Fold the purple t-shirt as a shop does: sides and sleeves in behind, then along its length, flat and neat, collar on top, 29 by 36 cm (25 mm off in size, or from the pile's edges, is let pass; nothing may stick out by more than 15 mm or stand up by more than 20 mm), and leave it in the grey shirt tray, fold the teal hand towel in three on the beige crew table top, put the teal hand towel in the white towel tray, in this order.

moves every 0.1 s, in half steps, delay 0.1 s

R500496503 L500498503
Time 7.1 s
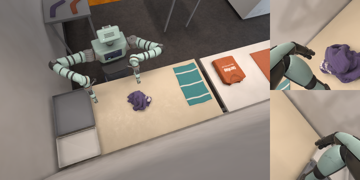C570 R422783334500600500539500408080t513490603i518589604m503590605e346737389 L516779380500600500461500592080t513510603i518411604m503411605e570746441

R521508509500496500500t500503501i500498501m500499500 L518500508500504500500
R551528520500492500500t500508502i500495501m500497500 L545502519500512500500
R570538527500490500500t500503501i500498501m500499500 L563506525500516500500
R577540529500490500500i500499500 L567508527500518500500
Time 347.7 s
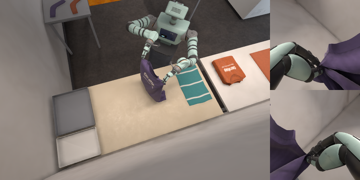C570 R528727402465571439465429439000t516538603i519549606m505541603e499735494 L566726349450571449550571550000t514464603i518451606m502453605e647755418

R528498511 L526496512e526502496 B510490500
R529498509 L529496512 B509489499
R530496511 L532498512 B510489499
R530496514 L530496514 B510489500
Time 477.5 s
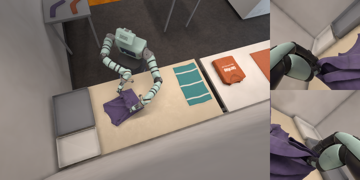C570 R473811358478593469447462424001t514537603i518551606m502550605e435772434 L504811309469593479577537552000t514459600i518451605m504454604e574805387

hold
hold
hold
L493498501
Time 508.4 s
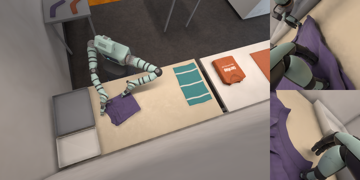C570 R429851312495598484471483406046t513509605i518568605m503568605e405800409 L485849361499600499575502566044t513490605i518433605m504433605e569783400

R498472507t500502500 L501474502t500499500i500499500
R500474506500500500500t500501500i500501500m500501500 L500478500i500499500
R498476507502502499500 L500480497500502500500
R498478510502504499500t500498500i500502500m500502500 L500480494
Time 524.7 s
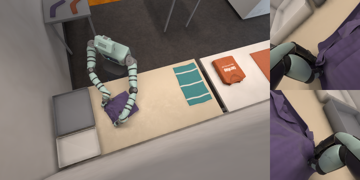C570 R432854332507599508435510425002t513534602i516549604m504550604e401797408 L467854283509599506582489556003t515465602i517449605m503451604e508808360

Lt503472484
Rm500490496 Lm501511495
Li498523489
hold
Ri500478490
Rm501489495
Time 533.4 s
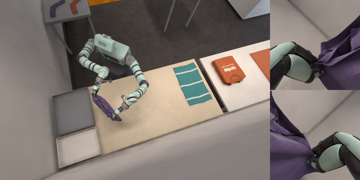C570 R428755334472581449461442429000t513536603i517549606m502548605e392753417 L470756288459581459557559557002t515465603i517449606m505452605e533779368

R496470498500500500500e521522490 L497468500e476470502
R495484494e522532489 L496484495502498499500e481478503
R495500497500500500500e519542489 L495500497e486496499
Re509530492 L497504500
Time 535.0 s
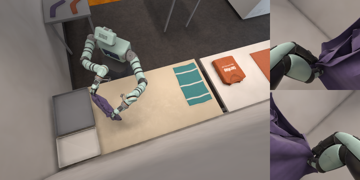C570 R428752333472582450461443428000t513536603i517549606m502548605e396761415 L470753287459582459557558558002t515465603i517449606m505452605e530775368

hold
hold
hold
hold
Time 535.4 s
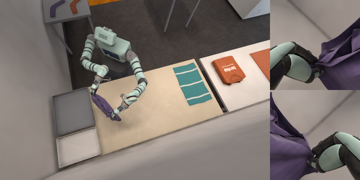C570 R428752333472582450461443428000t513536603i517549606m502548605e396761415 L470753287459582459557558558002t515465603i517449606m505452605e530775368

hold
hold
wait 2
R495496504 L497494505
R479496503500498500500 L485494507500498500500
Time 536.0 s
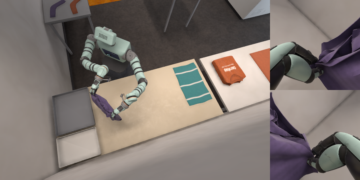C570 R427752333472582450461443428000t513536603i517549606m502548605e395761415 L470753287459582459557558558002t515465603i517449606m505452605e530775368

R459496498 L472496511498496501500
R449496496498496501500 L465496511498494501500
R449498496 L466496513498494501500
R453498498497496500500 L468494515498494501500
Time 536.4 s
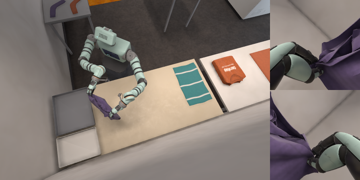C570 R419753331473582449463442427000t513536603i517549606m502548605e387763415 L464753288460581457555558560002t515465603i517449606m505452605e528775368

R455496499497496500500 L469496513498494501500
R453496498498496501500 L469494516497494500500
R452496496498496501500 L469496516497494500500
R451498498497496500500 L466496516498494501500
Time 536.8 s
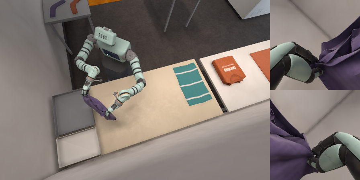C570 R409753329474581447465441427000t514536603i517549606m502548605e379764417 L457752291462580454552559562002t515465603i517449606m505452605e526776367

R453498498497496500500 L466496516498496501500
R453498498 L467496517500496500500
R455496499498496501500e469498513 L469496519498494501500
R455496499 L469494519498494501500
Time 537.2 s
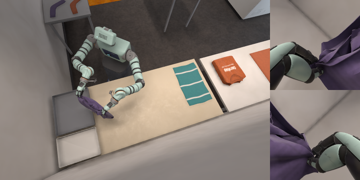C570 R398753327475580445467440427000t514536603i517549606m502548605e371765420 L450753293464580452549560563002t515465603i517449606m505451605e523775366

R455498499497496500500 L467494520498494501500
R455498499497496500500 L467496520498494501500
R453496498498496501500 L467496520498494501500
R456496498498496501500 L467498520498494501500
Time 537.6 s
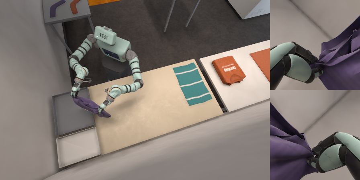C570 R388753326477579444470439427000t514536603i517549606m502548605e365766422 L443752296465579450545561565002t515465603i518449606m505451605e519775366

R457496500497496500500 L466496521498494501500
R456496501497496500500 L467494523498494501500
R456496501500494500500 L467496523500492500500
R455496499500494500500 L467496523500492500500
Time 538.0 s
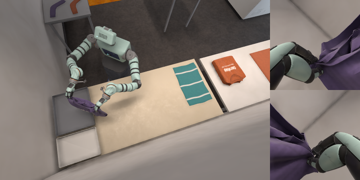C570 R377753325479579442473438426000t514536603i517549606m502548605e359767425 L435753301468579447541562567002t514465603i518449606m505451605e514775365

R457496500497494500500 L465496524497492500500
R457496500497494500500 L465496524497492500500
R456498501 L467496526500492500500
R457496502498496501500 L467496526500490500500
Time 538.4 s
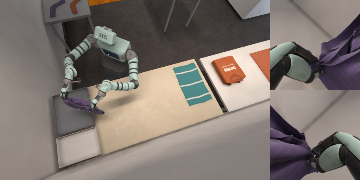C570 R369753324481578441476438426000t514536603i517549606m502548605e355768428 L428753305471578445537563569002t514465603i518449606m505451605e507775364

R460496503498494501500 L465496527498490501500
R460496503499494498500 L465496530498492501500
R460496503497494500500 L467496529498492501500
R460496503498494501500 L467496529498492501500
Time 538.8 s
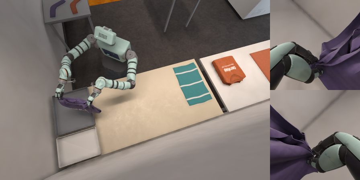C570 R360753323484578439479437425000t514536603i517549606m502548605e352769430 L420753310474578442532563571002t514465603i518449606m505451605e499774364

R460496503498494501500 L465496530500492500500
R461496504499496498500 L465496530499492498500
R461496504499496498500 L465496530497492500500e461490507
R463496503498494501500 L466496531498492501500
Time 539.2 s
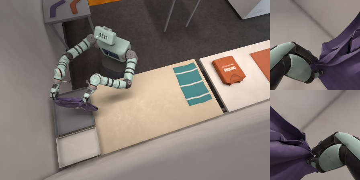C570 R350753323486577438482437425000t514536603i517549606m502548605e349769432 L412753316478577440528564572002t514465603i518449606m505451606e490773366

R466496503498494501500 L466496531498490501500
R464496504497496500500 L466496531500490500500
R467496505497496500500 L468496530500492500500
R481496506 L480496520
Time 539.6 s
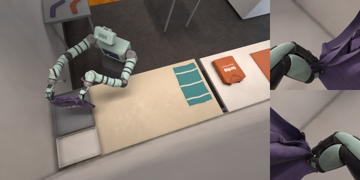C570 R341753323489576437486435425000t514536603i517549606m502548605e348769434 L403753322483577438522564574002t514465603i518449606m505451606e480772368

L497496508
hold
hold
hold
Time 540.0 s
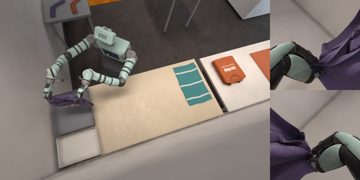C570 R340753323489576436486435425000t514536603i517549606m502548605e348769434 L402752323483577438521564574002t514465603i518449606m505451606e480772369

R503496503
L504496502
L507496502
hold
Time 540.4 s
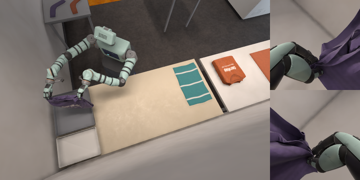C570 R340753323489576436486435425000t514536603i517549606m502548605e348769434 L403752323483577438521564574002t514465603i518449606m505451606e480772368

hold
hold
hold
hold
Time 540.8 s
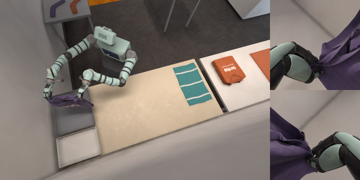C570 R340753323489576436486435425000t514536603i517549606m502548605e348769434 L403752323483577438521564574002t514465603i518449606m505451606e480772368

hold
B502498501
B507492506
B514483514
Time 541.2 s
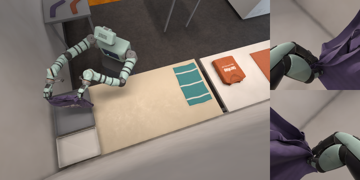C570 R341752322489576436487435425000t514536603i517549606m502548605e346768432 L403752322483577438521564574002t514465603i518449606m505451606e479772368

B522474522
B529467528
B534461533
B538456536
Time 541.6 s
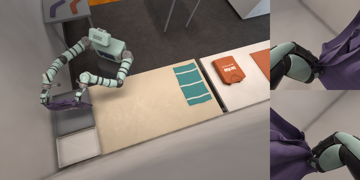C570 R336753306495576436493435424000t514536603i517549606m502548605e334769417 L398753312488577437515564575002t513465603i518450606m505451606e471772365

B541454539
B542454540
B540455538
B537458535
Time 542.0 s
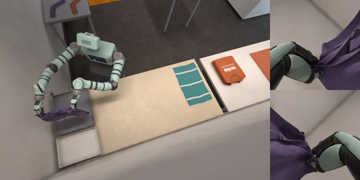C570 R332753284503576436502435424000t514536603i517549606m502548605e316768394 L393753297496577436506564577002t513465603i518450606m505451606e459772358

B532463531
L508494506 B526469525
Rm502488494 B519477518
B512487511
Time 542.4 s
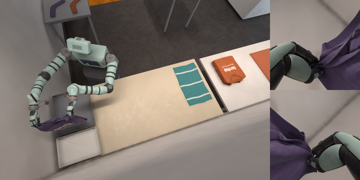C570 R330753269508576436508435424000t515536603i517549606m503548605e306768378 L390753287501577436500564577002t513465603i518450606m505451606e452772353

hold
hold
hold
hold
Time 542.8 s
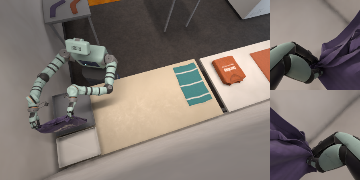C570 R332752268508576436509435424000t515536603i517549606m504548605e305768376 L392752287501577436499564577002t513465603i518450606m505451606e451772352

hold
hold
hold
hold
